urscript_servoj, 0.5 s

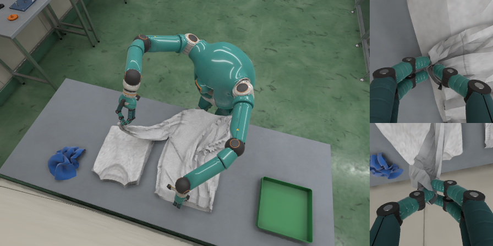R joints 133 43 -78 69 -92 73 127, 682 -5 323, 55 20 -81, -36 93 -1, 0, tips 0 -5 143, 12 6 146, -12 5 145. L joints 100 64 -81 52 -87 75 -149, 665 427 33, 12 8 -99, -93 -34 -14, 5, tips 0 11 144, 12 -11 145, -12 -11 146. Torso joints 402. Base. Camera 755 558 1218, -30 -36 -88, -78 62 1
servoj([2.3264, 0.7555, -1.3644, 1.2082, -1.6005, 1.2790, 2.2166]) # right
rq_move(255) # right
set_thumb([0.000, -0.005, 0.143]) # right
set_index([0.012, 0.006, 0.146]) # right
set_middle([-0.012, 0.005, 0.145]) # right
servoj([1.7492, 1.1200, -1.4061, 0.9008, -1.5153, 1.3164, -2.6088]) # left
rq_move(245) # left
set_thumb([0.000, 0.011, 0.144]) # left
set_index([0.012, -0.011, 0.145]) # left
set_middle([-0.012, -0.011, 0.146]) # left
set_torso([0.402])
set_base([0.000, 0.000, 0.0000])

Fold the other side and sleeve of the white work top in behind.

set_thumb([0.000, 0.005, 0.138]) # right
set_index([0.012, -0.002, 0.142]) # right
set_middle([-0.012, -0.003, 0.141]) # right
servoj([1.7543, 1.1128, -1.4051, 0.8829, -1.5149, 1.3216, -2.6188]) # left
rq_move(193) # left
set_thumb([0.000, 0.024, 0.145]) # left
set_index([0.012, -0.023, 0.147]) # left
set_middle([-0.012, -0.024, 0.146]) # left
